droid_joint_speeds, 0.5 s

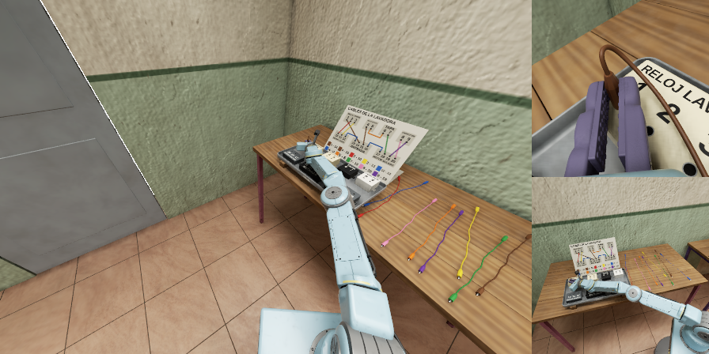R joints 10 86 61 24 23 -13 103, 981 -8 98, 99 1 -11, 0 -100 -1, 9. Torso joints 463. Base. Camera 25 190 620, 76 5 -65, 6 -100 0

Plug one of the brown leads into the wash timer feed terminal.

[-0.02, -0.01, -0.05, -0.03, 0.09, 0.03, -0.04, 1.00, 0.001, 0.000, 0.000, 0.000]
